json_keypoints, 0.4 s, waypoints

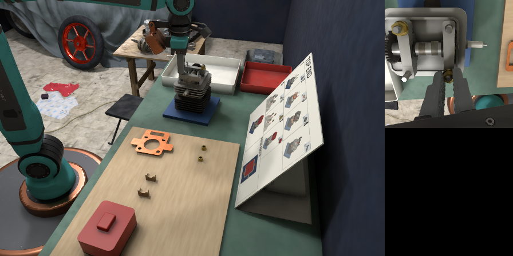R 597 45 960, 0 0 -100, -19 -98 0, 12. Camera 543 -861 1442, 8 77 -63, 100 -10 0
{"arm": {"points": [596.5, 44.8, 1080.1, 600.0, 60.5, 960.1, 593.7, 28.8, 960.1]}}

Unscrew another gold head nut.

{"arm": {"points": [596.6, 45.1, 1080.0, 601.0, 68.2, 960.0, 592.6, 21.6, 960.1]}}
